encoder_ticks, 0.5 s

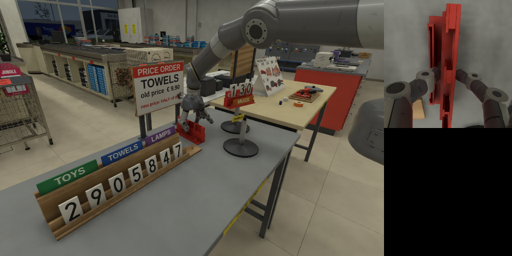R joints -22 82 -27 44 16 63 55, 802 164 868, 8 3 -100, 30 -95 0, 20, tips 0 -22 177, 30 125 157, 0 21 179, -30 123 159. Torso joints 917. Base. Camera -7 539 1289, 82 -39 -43, -42 -91 2
1795,2983,1746,2552,2231,2765,2674,20,0,-22,177,30,125,157,0,21,179,-30,123,159,917,0,0,2048

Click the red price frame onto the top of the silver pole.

1795,2926,1762,2602,2211,2772,2587,2,0,3,165,30,111,168,0,-20,157,-30,110,169,917,0,0,2048
